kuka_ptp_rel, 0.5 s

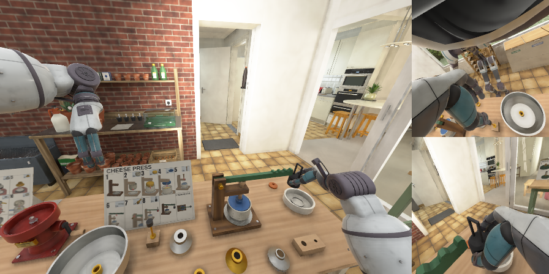R joints 27 34 25 120 24 -79 72, 663 -558 205, 59 30 -75, 45 -89 0, 48, tips 21 23 153, 33 91 155, 9 91 155. L joints 147 44 -118 85 147 -105 -114, 647 258 439, -3 0 -100, 89 45 -3, 35, tips 22 -31 153, 34 -86 154, 9 -86 154. Torso joints 460. Base. Camera 219 -18 673, 90 -17 -41, -18 -98 0

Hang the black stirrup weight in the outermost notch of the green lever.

R: PTP_REL {A1 0.17, A2 -0.27, A3 -0.59, A4 0.51, A5 -0.62, A6 -0.39, A7 0.43}
R: GRIP(33.3)
L: PTP_REL {A1 -0.03, A2 0.03, A3 -0.01, A4 -0.05, A5 -0.02, A6 -0.03, A7 -0.07}
